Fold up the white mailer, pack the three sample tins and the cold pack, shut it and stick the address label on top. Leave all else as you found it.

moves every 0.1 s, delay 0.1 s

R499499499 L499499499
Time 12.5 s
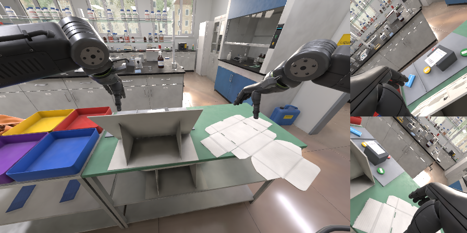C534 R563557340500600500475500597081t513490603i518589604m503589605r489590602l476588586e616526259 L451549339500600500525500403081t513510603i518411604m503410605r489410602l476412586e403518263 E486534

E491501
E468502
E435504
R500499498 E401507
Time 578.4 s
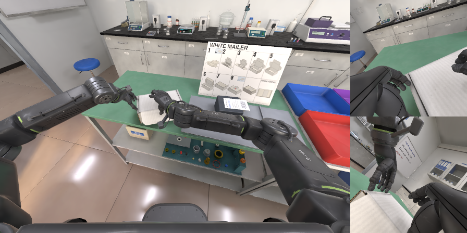C548 R476595350462578550453437562081t513491603i518588605m503589605r489590602l476588585e577582299 L449599355537592510528499404062t514498604i519422606m504424605r489423602l477423591e384566276 E500548

R499497499501499501500
R499494494
R498491486502499502500t500503500e502499500
R498491479503499502500
R498495474504500503500t500499500
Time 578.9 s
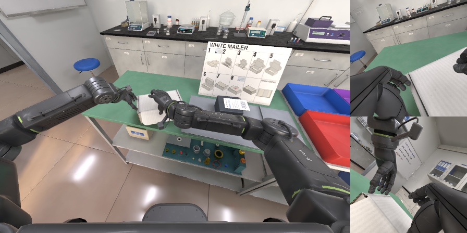C548 R475593348461577551453436561081t513493603i518588605m503589605r489590602l476588585e578582298 L449598355537592510528499404062t514498604i519423606m504424605r489423602l477423591e385566276 E500548

R497500472504500503500t500497501
R496507472504500504500t500497501
R495512474504500504500t500498500
R494518477504500503500t500499500e496523488
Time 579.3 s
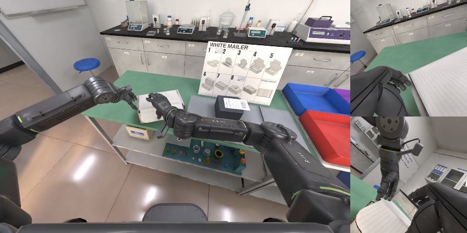C548 R474592339459573554455432558081t513491604i518588605m503589605r489590602l476588585e578586296 L449598355537592510528499404062t514498604i519423606m504424605r489423602l477423591e385566276 E500548

R493522481504500503500
R493521487504500502500
R494519492
R496512497501500501500
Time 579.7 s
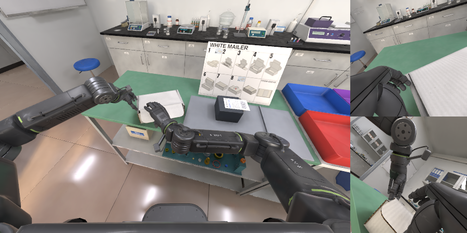C548 R472599332456569558458427554081t513490603i518588605m503589605r489590602l476588585e576596292 L449599355537592510528499404062t514498604i519423606m504424605r489423602l477423591e385566276 E500548

hold
hold
hold
hold
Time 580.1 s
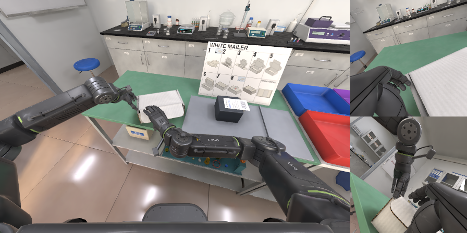C548 R471601331456568558458427554081t513490603i518588605m503589605r489590602l476588585e576597291 L449599355537592510528499404062t514498604i519423606m504424605r489423602l477423591e385566276 E500548

hold
R501500501
R501500502
R500501503
R500501502
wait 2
Rl500498501
Rt500497499i500505498m500502499
Rt500490495i500512494m500507496r500504498l500500501
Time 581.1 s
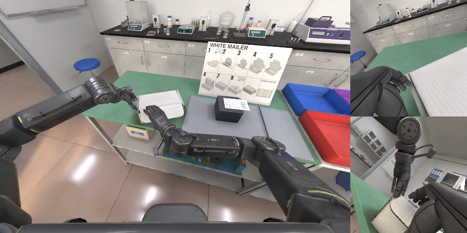C548 R471601332456568558459427554081t513490603i518588605m503589605r489590602l476588585e576597291 L449599355537592510528499404062t514498604i519423606m504424605r489423602l477423591e385566276 E500548

Rt500484490i500516491m500515491r500509495l500506496
Rt499484488i500518487m500516490r500516490l499513490
Rt499489490m500511491r500516488l498515487
Rm500508493
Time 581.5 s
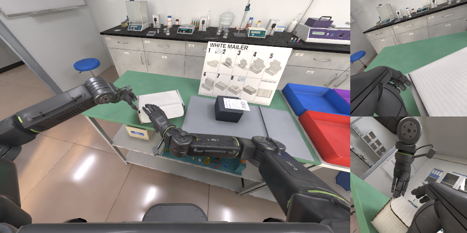C548 R471601332456568558459427554081t512473593i518605595m503605596r489602595l476596580e576597291 L449599355537592510528499404062t514498604i519423606m504424605r489423602l477423591e385566276 E500548

Rt501497497r500506495l499506493
Rr500503498l499503496
hold
R500500503499500499500 L502508499
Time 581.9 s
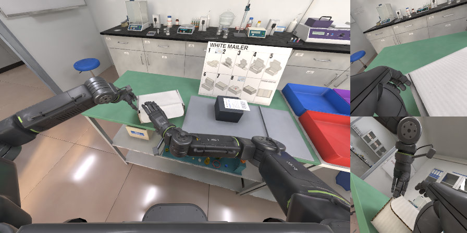C548 R471601332456568558459427554081t513469589i518610590m503611591r489611588l474604572e576597291 L449599355537592510528499404062t514498604i519423606m504424605r489423602l477423591e385566276 E500548

R498500505497500498500 L502507500
R497499508494501496500 L502505500
R495498511491502494500e490483516 L502503500
R495499512490502493500 L502502500
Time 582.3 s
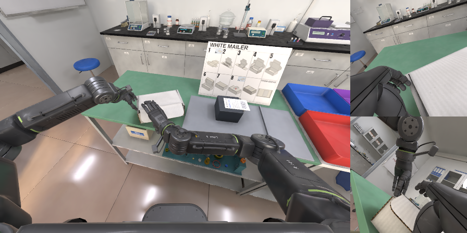C548 R470602333458572555457430557081t513469589i518610590m503611591r489611588l474604572e575596292 L449598355537592510528499404062t514498604i519423606m504424605r489423602l477423591e385566276 E500548

R494499513490502492500 L502500499i499501500
R494499513490502492500 L503500499
R494498512490502493500 L504500499499499500500
R495498510491502494500 L504501499
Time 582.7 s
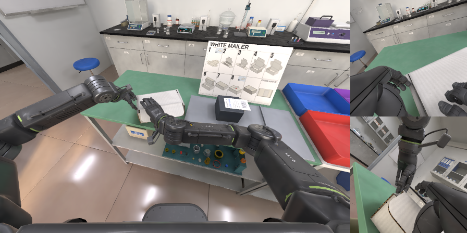C548 R468601337467582546452443567081t513469589i518610590m503611591r489611588l474604571e570588298 L449598354536593510529499404061t512497604i517423606m504424605r489423602l477423591e385566275 E500548

R497498507493502495500 L504502499499499500500
hold
R500499501
hold
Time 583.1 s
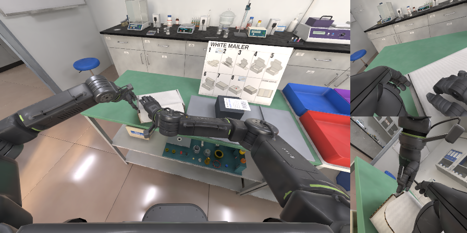C548 R467601339471586542451450571081t513469589i518610590m503611591r489611588l474604571e567585300 L450598355536593510529498404061t511497604i517423605m504424605r489423602l477423591e386566276 E500548

R501500500
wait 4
R502500499
hold
hold
R501500499
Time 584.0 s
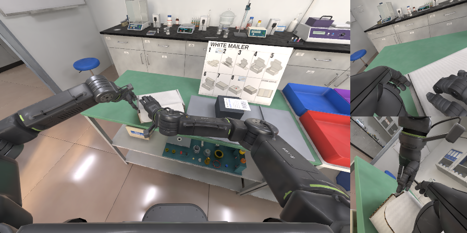C548 R467601339471586541451450571081t513469589i518610590m503611591r489611588l474605571e567585300 L450598355536593510530498404061t511497604i517423605m504424605r489423602l477423591e386566276 E500548

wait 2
L503504499
L503507499
L503509499
L503510499
L503511500
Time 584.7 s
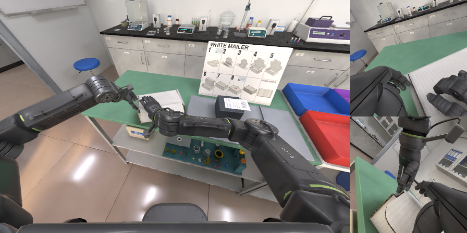C548 R467601340471586542451450571081t513469589i518610590m503611591r489611588l474605571e567585300 L450598355537593510529498404061t512497604i518423605m504424605r489423602l477423591e386566277 E500548

hold
hold
hold
L504512500
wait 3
R501499501
R501497501
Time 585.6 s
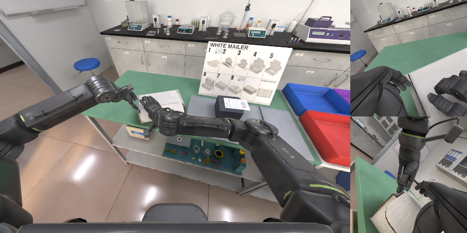C548 R467601340471586542451450571081t513469589i518610590m503611591r489611588l474605571e567585301 L450598355537592510529499404061t513497604i518423605m504424605r489423602l477423591e386566277 E500548

R501496502
R500495503
R500495505499500500500
R501495506
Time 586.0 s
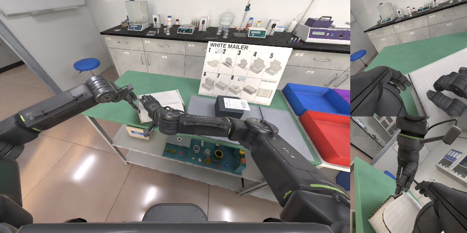C548 R467600341472586541451450571081t513469589i518610590m503611591r489611588l474605571e567584301 L450598355537592510529499404061t513497604i518423605m504424605r489423602l477423591e386566277 E500548

R501497507
R501498507
R500500508
R500501508
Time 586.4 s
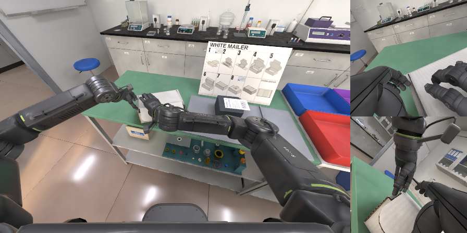C548 R467599343472587541451450572081t514468588i518610590m503611591r489611588l474605571e567583302 L450598356537592510529499404061t513497604i518423605m504424605r489423602l477423591e386566277 E500548

R500502508t498501500
R500503508t497501501e499496502
R499503507t496501501
R499504507
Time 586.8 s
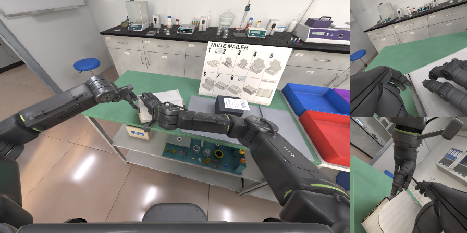C548 R467600345472587541451450572081t514469589i518610590m503611591r489611588l474605571e566582302 L450598356537592510529499404061t513497604i518423605m504424605r489423602l477423591e386566277 E500548

R499504507
R499505507t497500500 L503511500
R499504508
R499503508 L503512500
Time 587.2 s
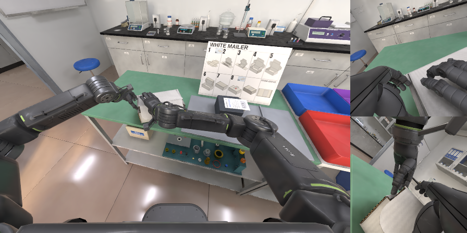C548 R466601346472587541451450572081t512469589i518610590m503611591r489611588l474605571e565582302 L450598355537592510529499404061t513497604i518423605m504424605r489423602l477423591e385566277 E500548

R499503508
R499502508
R498502508
R498501508t499501500
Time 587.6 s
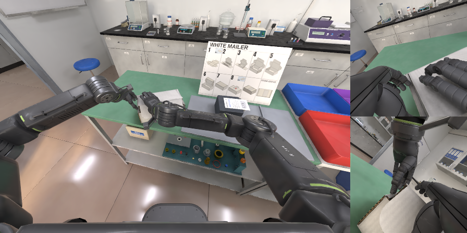C548 R466601348472587541451450572081t512469589i518610590m503611591r489611588l474605571e565582302 L450598356537592510529499404061t514497604i518423605m504424605r489423602l477423591e385566277 E500548

R499501508
R499499508
R499498507
R499496507
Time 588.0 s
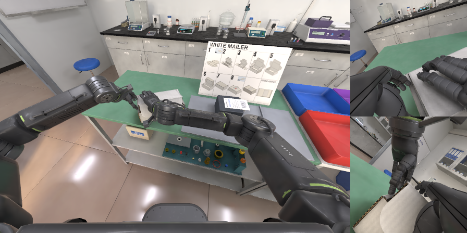C548 R465601350472587541451450572081t513469588i518610590m503611591r489611588l474605571e564582303 L450598355537592510529499404061t514497604i518423605m504424605r489423602l477423591e385566277 E500548

R499497506
R499497505t499501501
hold
hold
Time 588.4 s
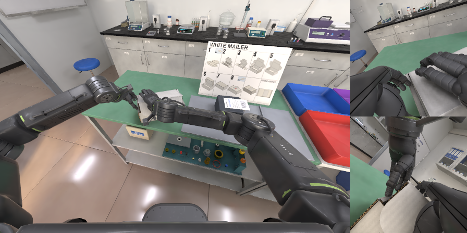C548 R465600352472587541451450572081t512469589i518610590m503611591r489611588l474605571e563581303 L450598355537592510529499404061t514497604i518423605m504424605r489423602l477423591e385566277 E500548

hold
hold
R501499502
R501498503
R501496503
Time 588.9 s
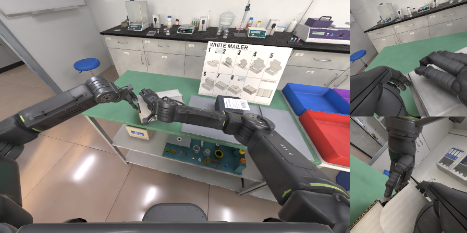C548 R465600352472587541451450572081t512469589i518610590m503611591r489611588l474605571e563581303 L450598355537592510529499404061t514497604i518423605m504424605r489423602l477423591e385566277 E500548

R501495503
R501494503
R501494504
R502494504
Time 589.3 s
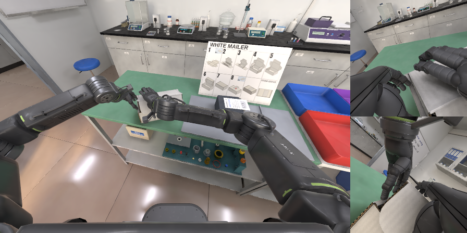C548 R465598352472587541451450572081t513469589i518610590m503611591r489611588l474605571e563580304 L450598355537592510529499404061t514497604i518423605m504424605r489423602l477423591e385566277 E500548

R502494505
R501494505
R501494505
R500493504499500499500t497500501
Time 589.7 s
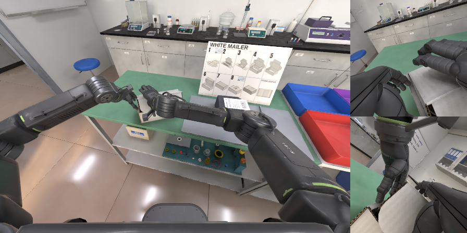C548 R465596353472587541451450572081t514469589i518610590m503611591r489611588l474605571e563579304 L450598355537592510529499404061t514497604i518423605m504424605r489423602l477423591e385566277 E500548

R500493505t496501501
R499494505
R499495506t496501500
R500496507499500500500
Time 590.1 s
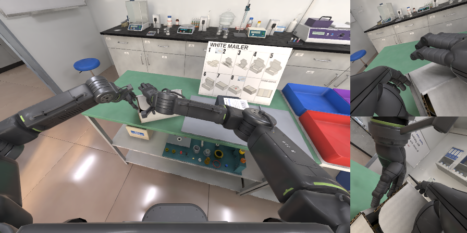C548 R464593355473587540451451572081t513469589i518610590m503611591r489611588l474605571e562577305 L450598355537592510529499404061t514497604i518423605m504424605r489423602l477423591e385566277 E500548

R500496508498500499500
R500498509
R499499509499499499500
R499501509499499499500t496500500
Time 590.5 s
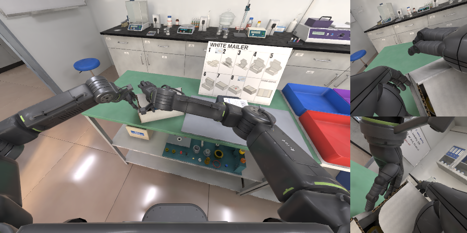C548 R464592357474588539450453573081t513469589i518610590m503611591r489611588l474605571e561575306 L450598355537592510529499404061t514497604i518423605m504424605r489423602l477423591e386566277 E500548

R499501509e497493502
R500501508499500499500
R500501507
R501501505
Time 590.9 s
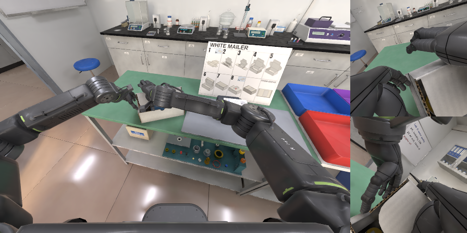C548 R464593359475589538450455574081t512469589i518610590m503611591r489611588l474605571e560573306 L450598355537592510529499404061t514497604i518423605m504424605r489423602l477423591e386566277 E500548

hold
hold
hold
Rt500502501i500498501m501499500r500495504l501497503
R502501501499499500500t500505503i500496502m501498501r500493505l502496505
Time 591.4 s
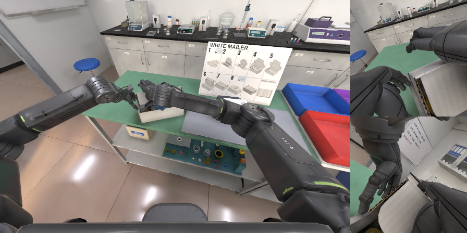C548 R464593359475589538450455574081t513469589i518609590m503611591r489610589l474604572e559573306 L450598355537592510529499404061t514497604i518423605m504424605r489423602l477423591e386566277 E500548

R503501500i500496502
R503501499499499499500m500499501
R504501498498499499500t499504503i500499501
R504501497
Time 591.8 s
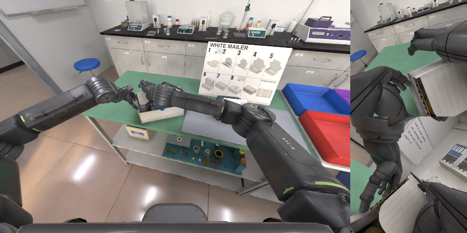C548 R464593359475590536449456574081t515472591i518606592m504609592r489604593l476600576e560573306 L450598355537592510529499404061t514497604i518423605m504424605r489423602l477423591e386566277 E500548

R504501497498499499500t498503502i500499501m500499501r500499501
R504501497t498502502i500499501l500499501
R504501497498500499500t498502502i500499501m500499501
R504501498497500499500t498502502i500499501m500499501r500499501
